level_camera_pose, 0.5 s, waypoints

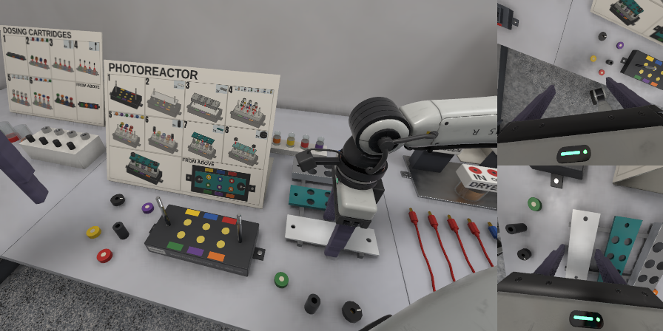R 171 427 260, 0 100 0, 21 0 98, 75. L -383 265 208, 0 100 0, 96 0 28, 128. Base. Head -25 43. Camera 450, 0 68 74, 100 0 0
R543607315500600500521500598075 L404566302500600500596500528128 B500500500 E500500

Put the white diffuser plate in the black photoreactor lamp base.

R543607315500600500521500598035 L404566302500600500596499528128
